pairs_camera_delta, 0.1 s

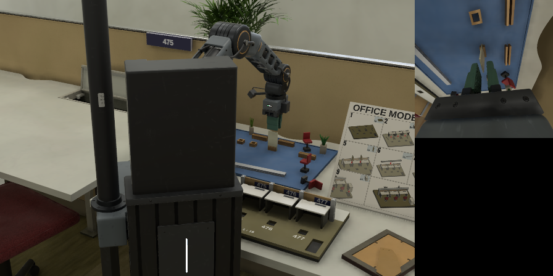R 232 -44 1931, -1 92 39, 51 -33 80, 15. Base. Camera 812, 0 -92 -39

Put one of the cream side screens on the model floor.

position x=-1 y=+2 z=+0 rotation rx=+0.1 ry=+0.1 rz=-0.2 | base forward=+0 left=+0 turn_left=+0.0
